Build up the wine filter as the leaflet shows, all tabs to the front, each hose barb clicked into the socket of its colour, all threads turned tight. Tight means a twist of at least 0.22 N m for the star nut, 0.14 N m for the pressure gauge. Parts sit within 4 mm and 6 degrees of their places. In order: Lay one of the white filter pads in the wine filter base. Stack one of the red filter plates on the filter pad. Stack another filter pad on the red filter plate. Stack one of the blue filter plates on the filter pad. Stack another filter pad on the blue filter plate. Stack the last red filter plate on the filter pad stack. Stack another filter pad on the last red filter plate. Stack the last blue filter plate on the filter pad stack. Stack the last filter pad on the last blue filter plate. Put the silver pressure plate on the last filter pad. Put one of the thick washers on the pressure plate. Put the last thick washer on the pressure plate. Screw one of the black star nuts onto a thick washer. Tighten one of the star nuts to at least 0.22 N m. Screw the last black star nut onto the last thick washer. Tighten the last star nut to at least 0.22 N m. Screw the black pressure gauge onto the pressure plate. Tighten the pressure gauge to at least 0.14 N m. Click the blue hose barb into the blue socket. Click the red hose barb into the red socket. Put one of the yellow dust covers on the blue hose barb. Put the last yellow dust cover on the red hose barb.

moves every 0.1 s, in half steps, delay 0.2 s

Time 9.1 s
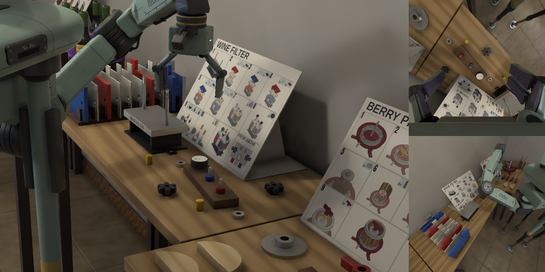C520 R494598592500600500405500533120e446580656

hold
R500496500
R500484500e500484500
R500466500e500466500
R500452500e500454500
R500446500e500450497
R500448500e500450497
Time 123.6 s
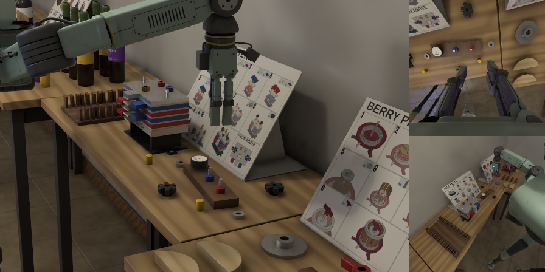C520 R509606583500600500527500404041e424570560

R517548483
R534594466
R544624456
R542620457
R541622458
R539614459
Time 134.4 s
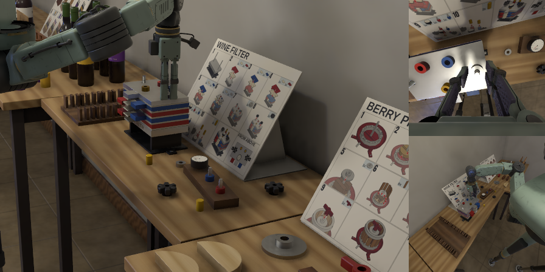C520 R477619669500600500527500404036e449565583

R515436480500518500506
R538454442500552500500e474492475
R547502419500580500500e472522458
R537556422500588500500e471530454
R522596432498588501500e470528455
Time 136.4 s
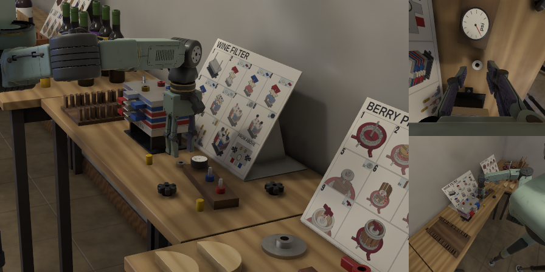C520 R488650640500600500417500444042e437575567

R502526499499500498460
R500510500499500498460
R500504500500500500460
R500500500502500499464
hold
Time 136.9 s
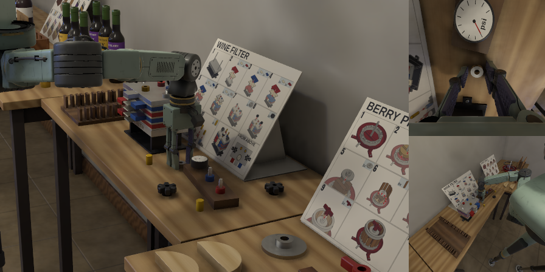C520 R488657640500600500417500444028e438578567

R500500500500500500500
R500500500
hold
hold
hold
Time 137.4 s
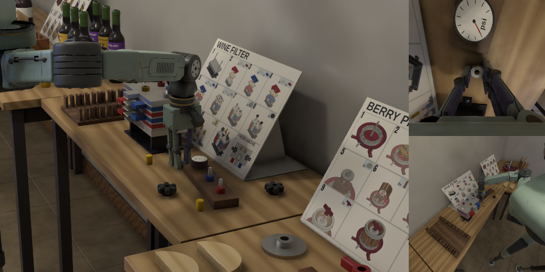C520 R488657640500600500417500444023e438578566

R498454504500498500500
R496408508500496500500
R490380522500490500500e491452511
R484380537500484500500e501460517
R480382545498480501500e517482520
R477386551498480501500e522482526
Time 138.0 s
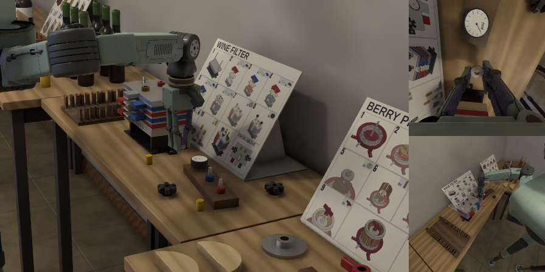C520 R487638643501600500420501440023e436569568

R474398559501478502500
R470412567501478502500
R466430581498478501500
R462450592498476501500e545474559
R456472603500474500500e564506567
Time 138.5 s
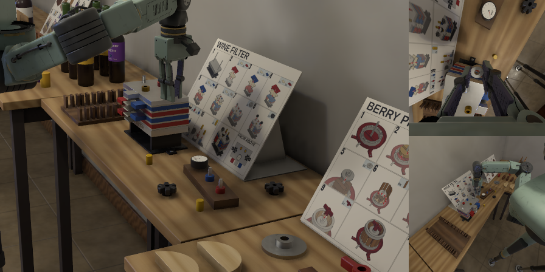C520 R480612657500600500432500426023e442561578

R452488611503474500500e566512575
R450500618501474502500e559498589
R448502622500474500500e551486598
R447504620500474500500e558510606
R449506613503476500500e555522606
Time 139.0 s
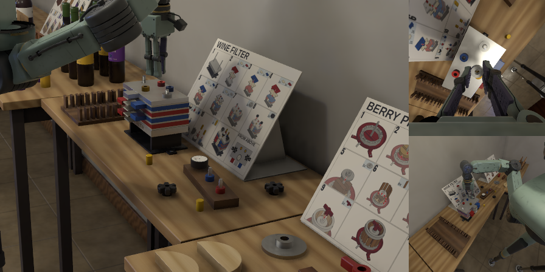C520 R468607685500600499451499413023e457560599

R468518574503484500500e535522570
R489526527e514514522
R500524503
R500516497
R502510499
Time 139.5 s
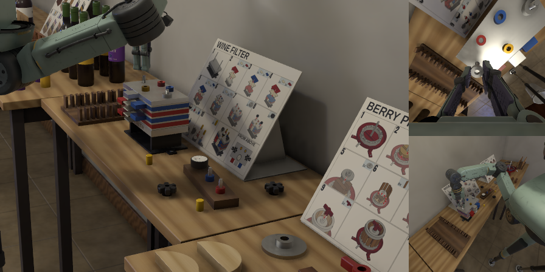C520 R459611703500600500464500407023e464564614

hold
hold
R500500500
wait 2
R502502499
R502506499
R502510499
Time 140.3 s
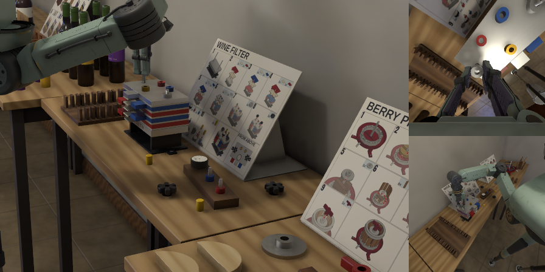C520 R459613703500600500463500407023e464565614

R500510500
R500510500
R500510500
R499512498
R499512498
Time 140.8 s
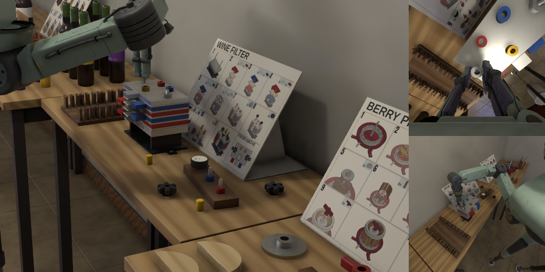C520 R459615703500600500463500407023e465566613

R500510500
R501510502
R500510500
R500510500
R500508500
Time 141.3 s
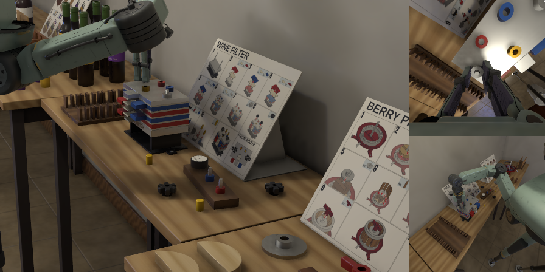C520 R459618703500600500463500407023e465567613

hold
hold
R500502500500500500513
hold
hold
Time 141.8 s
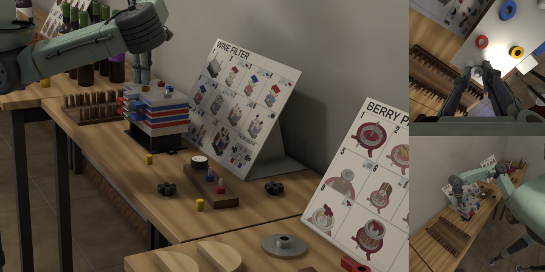C520 R459619703500600500463500407023e465568613

hold
R500494500
R500466500
R501438492500494500526
R504444449500462500500e489508459
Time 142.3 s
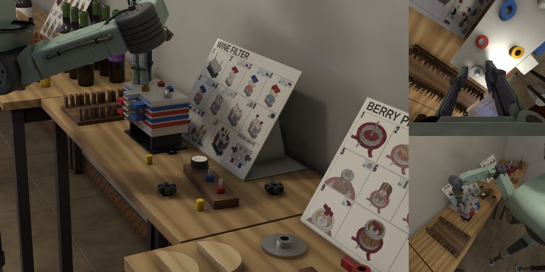C520 R459619703500600500463500407036e465566613

R511472402500426500500
R517494374500406500500e467542386
R518500375498404501500e445512384
R516510379497402500500e430500389
R517522381497402500500e427512394
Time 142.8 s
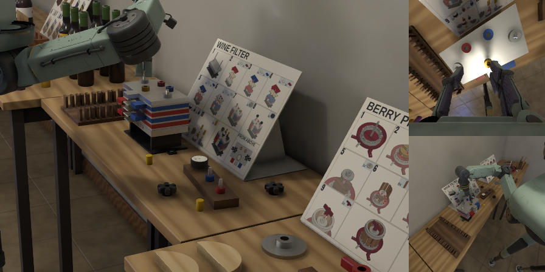C520 R462609683500600501514501401062e458571592

R523536381498402501500e418510399
R523542387498404501500e417514410
R524546389499402498500e415518420
R524548389499400498500e418530428
R524548389497402500500e420526439
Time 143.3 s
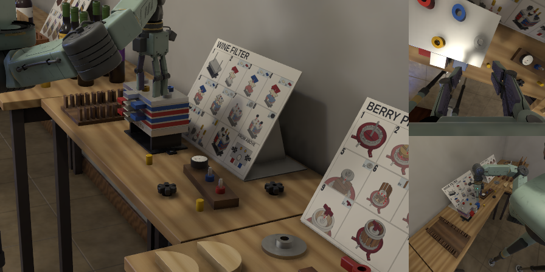C520 R468617654500600500584500446062e438575567

R524548389498402501500e427538447
R524548389500402500500e430546454
R524548389500402500500e430538460
R524548389499402498500e433536467
R524546391499404498500e438518476
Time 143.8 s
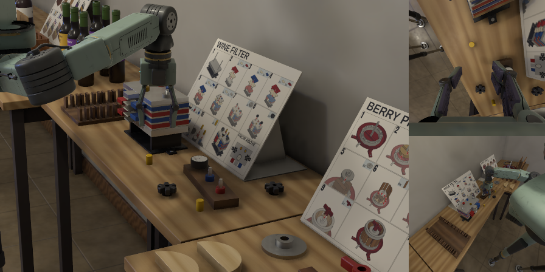C520 R475630625499600501595500530062e419585553

R525548387499400498500e445520481
R523546394499406498500
R516542435499440498500
R506534476
R502524499
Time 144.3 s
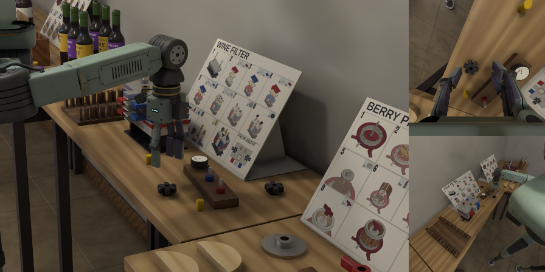C520 R481642598499600501543499590062e406593548

R500514503499500498500
R500508500
R500504500
R500502500
hold
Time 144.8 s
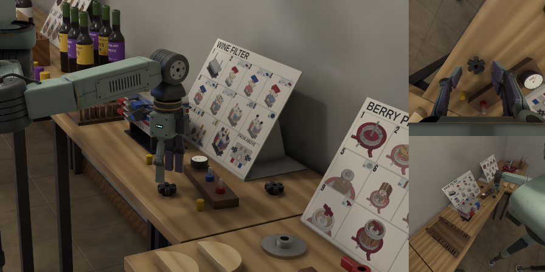C520 R482647597500600500539500592062e406594548

hold
R500526500
R499550498
R499548498
R499526498500500500460
R500510500500500500460
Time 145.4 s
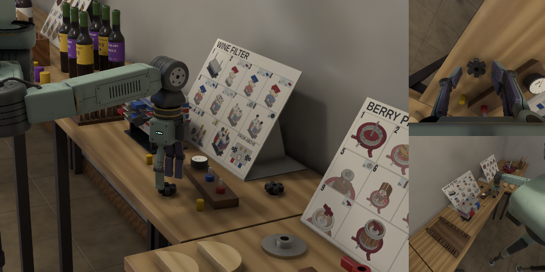C520 R482653597500600500539500592062e406598548

R500504500500500500460
R500502500500500500460
R500500500500500500460
R500500500500500500490
R500500500500500500490
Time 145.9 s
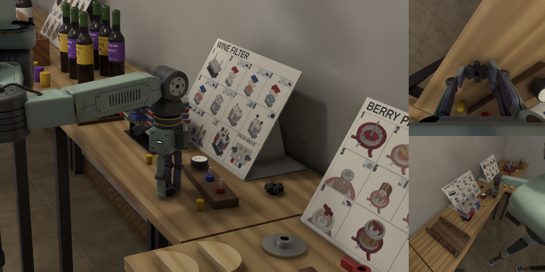C520 R482655596500600500539500592045e406599547

R500500500500500500490
hold
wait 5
R500458506500496500500
R496420517500490500500
R490408547500476500500
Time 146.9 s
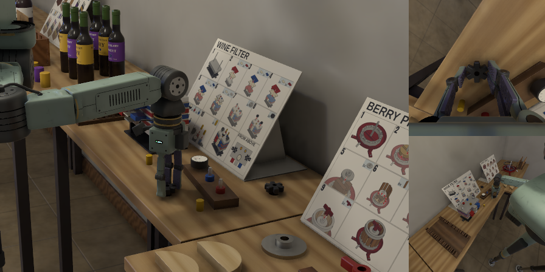C520 R481655597500600500538500592044e406597548

R484424581500460500500
R480434600500450500500
R478434607500446500500e550436526
R478434607501444502500e558432535
R478434607501446502500e563446538
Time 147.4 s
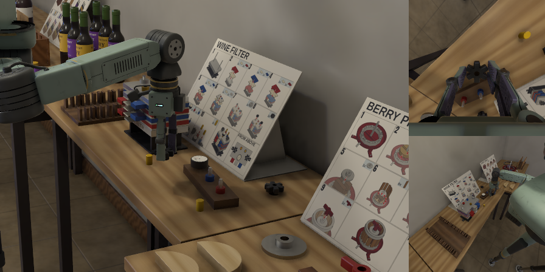C520 R478634614501600500509500600044e415585552

R479438609501446502500e572464542
R479440609500446500500e577466551
R479446612500444500500e580468558
R479452615501442502500e582472567
R480462616501442502500e584476575
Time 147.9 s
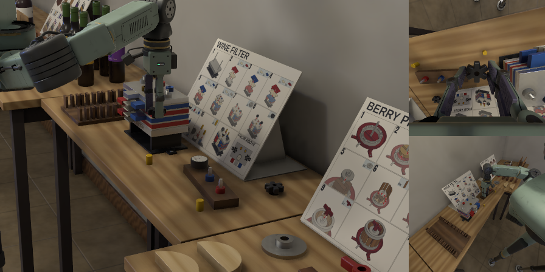C520 R471618641501600500462501592044e433573564

R480470616501442502500e582480582
R480476619502442499500e579482591
R478480623502440499500e576486600
R478486626502440499500e577502610
R478490626501438502500e573512619
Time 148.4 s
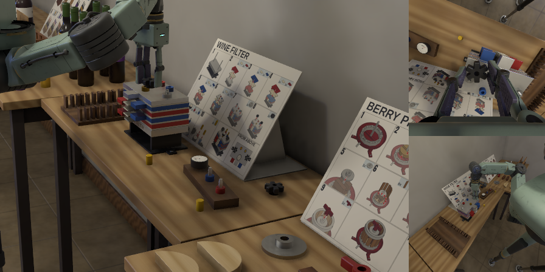C520 R465609671500600500421501561044e453567587

R478492626501438502500
R480494616502442499500
R486506574502464499500
R496522529
R501524502
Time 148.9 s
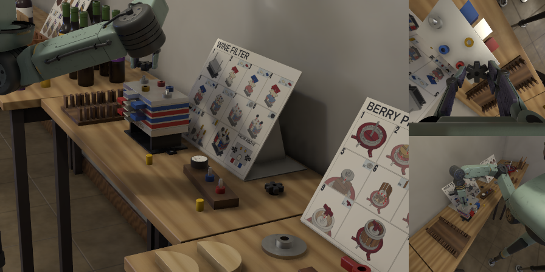C520 R459607702500600499401500512044e466569616

R502518496
R502510499
hold
R500502500
hold
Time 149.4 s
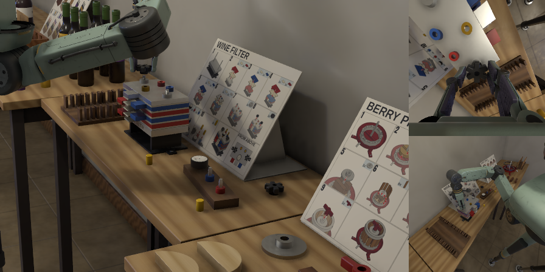C520 R459611703500600500401500511044e467571616

hold
R500502500
R500506497
R500510497
R499510498
R500510500
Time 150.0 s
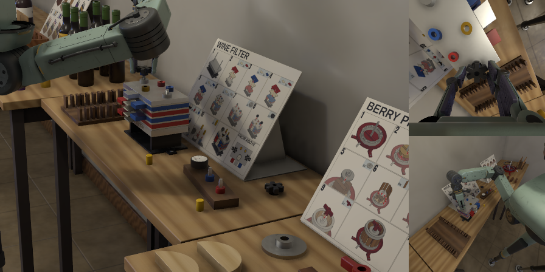C520 R459613703500600500401500511044e467572615

R500510500
R500508500
R500508500
R500500500
hold
hold
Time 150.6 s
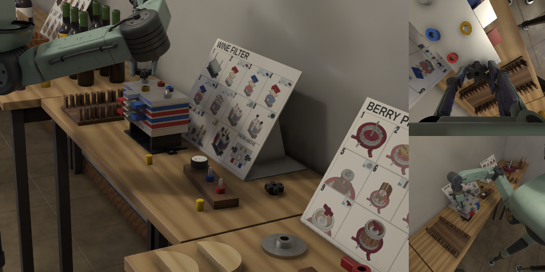C520 R459614703500600500401500511044e467572615

hold
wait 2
R500500500500544500500
R500500500500590500500
R500500500500612500500
R500500500500614500500
